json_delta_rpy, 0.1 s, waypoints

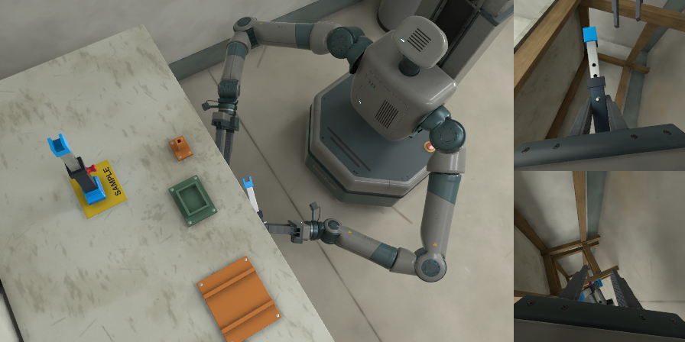R 650 -221 398, 65 67 -35, -53 6 -85, 56. L 710 47 400, 76 -64 12, -19 -40 -90, 30. Base. Camera 1059 330 1914, -29 -27 -92, -77 64 6

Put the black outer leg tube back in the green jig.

{"right": {"position": {"x": -11.3, "y": -6.3, "z": 8.1}, "rotation": {"roll": 2.1, "pitch": 8.7, "yaw": 2.1}}, "left": {"position": {"x": -20.2, "y": 8.2, "z": 7.7}, "rotation": {"roll": -8.9, "pitch": 2.6, "yaw": -9.4}, "grip": 0.15}, "base": {"forward": -0.4, "left": 0.2, "turn_left": 0.0}}
